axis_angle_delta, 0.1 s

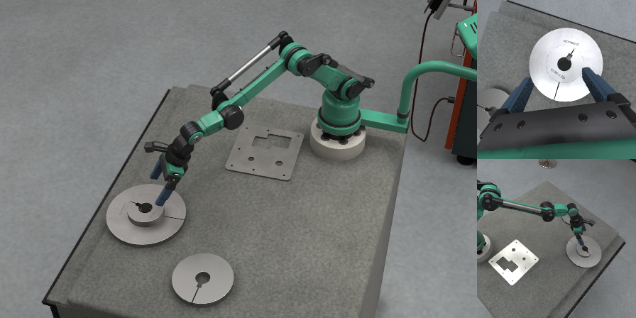R 386 -342 114, 25 -43 -87, -86 -51 0, 76. Camera 1507 262 1468, -66 -24 -71, -31 95 -3

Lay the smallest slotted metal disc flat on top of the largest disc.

done
